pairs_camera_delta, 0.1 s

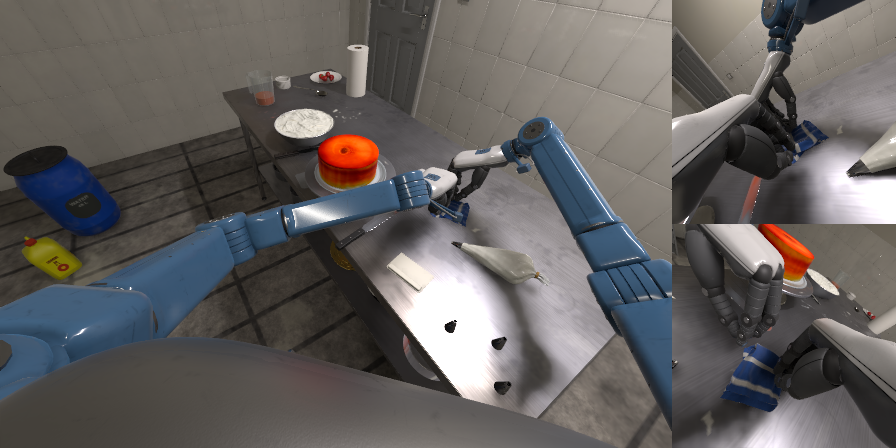R 405 -97 901, -7 71 70, -83 -43 35, 0, tips 21 58 176, 31 74 178, 6 72 177, -18 74 173, -39 77 155. L 325 -51 833, 30 46 83, -55 80 -25, 0, tips 20 -56 174, 32 -74 179, 5 -74 178, -18 -74 173, -39 -77 155. Camera 653, 0 -66 -75

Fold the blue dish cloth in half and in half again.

R: position x=-6 y=+8 z=+11 rotation rx=+0.2 ry=+0.1 rz=+0.0 thumb thumb_x=+0 thumb_y=+2 thumb_z=-1 index index_x=+0 index_y=-3 index_z=-1 middle middle_x=+0 middle_y=+0 middle_z=+0 ring ring_x=+0 ring_y=+0 ring_z=+0 little little_x=+0 little_y=+0 little_z=+0 | L: position x=+0 y=+0 z=+0 rotation rx=+0.0 ry=+0.1 rz=+0.0 thumb thumb_x=+4 thumb_y=-31 thumb_z=-13 index index_x=-3 index_y=+17 index_z=-8 middle middle_x=+1 middle_y=+9 middle_z=-5 little little_x=+0 little_y=+0 little_z=+0
